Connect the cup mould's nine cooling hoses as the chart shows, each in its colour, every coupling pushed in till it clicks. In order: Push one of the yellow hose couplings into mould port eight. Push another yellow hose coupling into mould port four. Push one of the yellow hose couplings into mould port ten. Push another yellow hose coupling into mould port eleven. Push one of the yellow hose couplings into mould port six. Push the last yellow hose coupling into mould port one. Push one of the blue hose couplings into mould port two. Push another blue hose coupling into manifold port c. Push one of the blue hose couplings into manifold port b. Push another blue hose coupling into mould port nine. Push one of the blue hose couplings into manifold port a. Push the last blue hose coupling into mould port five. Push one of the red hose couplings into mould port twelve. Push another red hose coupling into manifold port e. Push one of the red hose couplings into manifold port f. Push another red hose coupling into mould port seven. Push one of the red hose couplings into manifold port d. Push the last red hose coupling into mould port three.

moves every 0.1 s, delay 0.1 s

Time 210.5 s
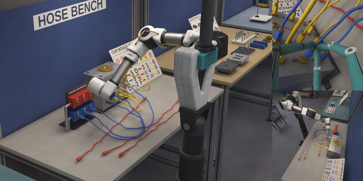C523 R469756827525555580474583451003t500487699i501503700m492503698e519660794

R486496509
R486496510t500507498m505496498
R487497509t500506499m503497499e500509498
R488497510e502511500
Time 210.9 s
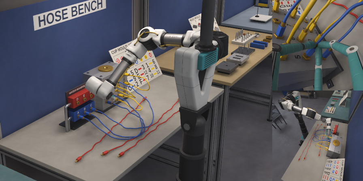C523 R466756828526555579474583451003t500488699i506504701m498504697e518661793

hold
R489498508t500506498
R492498506
R495499503
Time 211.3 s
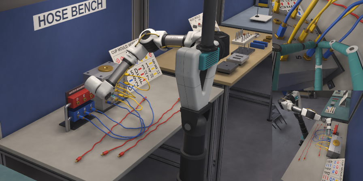C523 R466756829527555579474583451003t500488699i507503701m499504696e519664793

R497499500
R500499498
hold
R500499499
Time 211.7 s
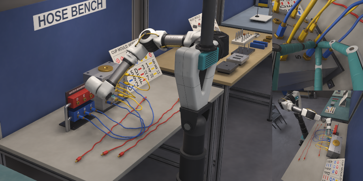C523 R466756828525555580474583451003t500488699i506503701m498504697e519663794

hold
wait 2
R500499499
hold
hold
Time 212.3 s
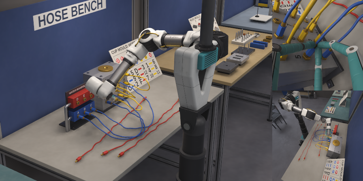C523 R466756828525555580474583451003t500488699i506503701m497503697e519663795

hold
R500499499
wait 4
Rt500503499i494496496m498500500
Rt500498501i503502498m492503502
Rt500495501i509505499m488505503
Rt500495501i509505500m488505503
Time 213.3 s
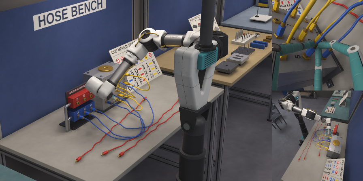C523 R466756828525555580474583451011t500485699i509505699m491506699e520663795

Rt500496500
Rm498501500
hold
Rt500501500m501500500
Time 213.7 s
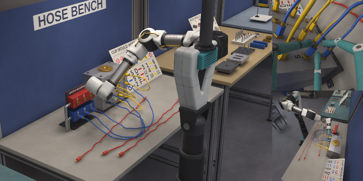C523 R466756828525555580474583451022t500482699i515509700m485509700e520663795

R501498499
R502498499
R505498497501500502500
R509498494502499504500
R513498492504499506500
R514498492504499506500
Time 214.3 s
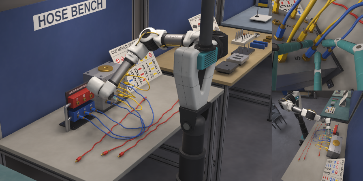C523 R468756827523554581472583452022t500483699i515509700m485509700e521662797

R511498493
hold
hold
hold
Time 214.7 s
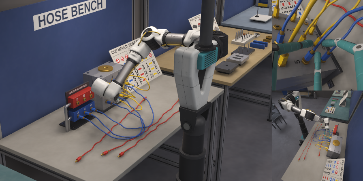C523 R471755826520553582469583454022t500483699i515509700m485509700e522662798

hold
R498500501t500503500i496498500m503497500
R496501502t500505500i495497500m505497500
R494501503t500505500i495497500m505497500
R495500502t500505500i495497499m505497499
R496499501t500505500i495497499m505497499
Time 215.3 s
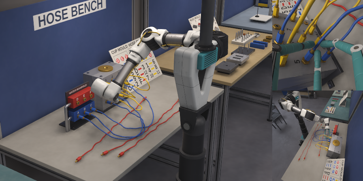C523 R470756827520553582469583454012t500487699i511506700m490506700e522662798

Rt500505500i495497500m504497500
Rt500506500m504497500
Rt500501499i494496499m505496499
Ri493495498m506495499
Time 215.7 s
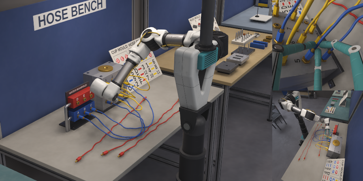C523 R469756827521553582469583454007t500489701i508506701m493505700e522663797

Ri493495498
Ri493495498m505496499
Rt500502500i493495499m506495499
Ri497497499m503497499
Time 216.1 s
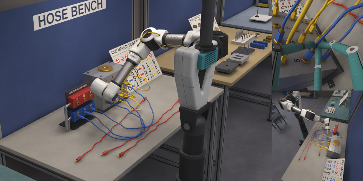C523 R469756827521553582469583454004t500487700i505504701m496504701e522663797

R499498500t500519493i477486488m522486488
Rt500536483i458475472m541475472
Rt500547473i445468456m554468456
Rt500546474m553468457
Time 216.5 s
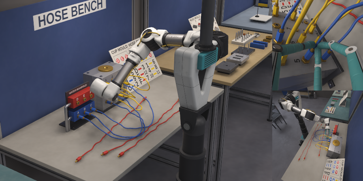C523 R469756827521553582469583454000t500489699i504502700m498502700e522663797

Rt500545475m553469458
Ri446469458
R498498499
R497497499
R495496500
R492496502
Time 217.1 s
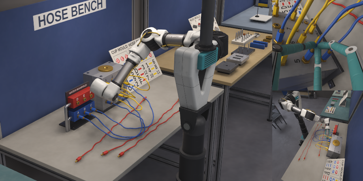C523 R469756827521553582469583454000t500489699i504502700m498502699e522663797

R489496505
R486496508
R485496510
R484495511
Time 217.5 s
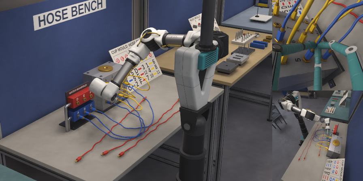C523 R468756828521553582469583454000t500489699i504502700m499502699e521663796

R486496509m551469460
R487496509
R489496508
R492496505m549469461
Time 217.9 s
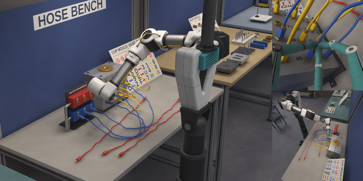C523 R467756828522553582470583454000t500490699i505503700m501502698e520664795

R495497503i444468457
R498497500
R499497499
Re501496502
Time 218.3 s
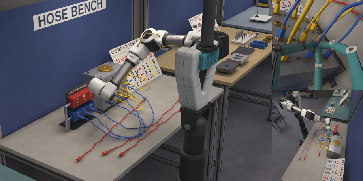C523 R467756828521553582469583454000t500490699i505503700m500502698e521663796

R498498499501499501500
hold
R497498500
hold
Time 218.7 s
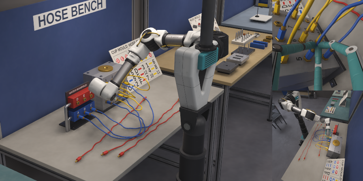C523 R468756828521553582469583454000t500490699i505502700m500502698e521663796

Rt500510497i482490492m512491495
R497495495t500510496m511492494
R498488486t500501498i496498495m499499498
R499477474499500502500t500489500i511508498m483508501
R501462462498501504500t500485501i518511499m477512502
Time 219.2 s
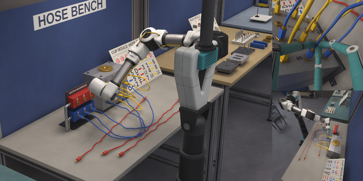C523 R467754826520553582469583454007t500486698i507504698m495503698e521662796

R504450459495504507500t500486502i518511501m480511502e505465509
R506442470491506511500m491505500
R507441486488509515500i502501500
R511447502487511517500
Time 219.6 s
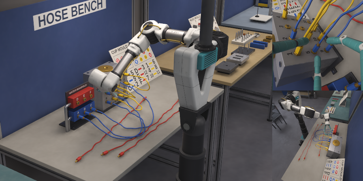C523 R468739815518561577459576450044t500472700i525514699m476514699e524650801

R516456516486513518500
R521466526486514517500
R525475535487515517500
R530483541487516517500e562489537
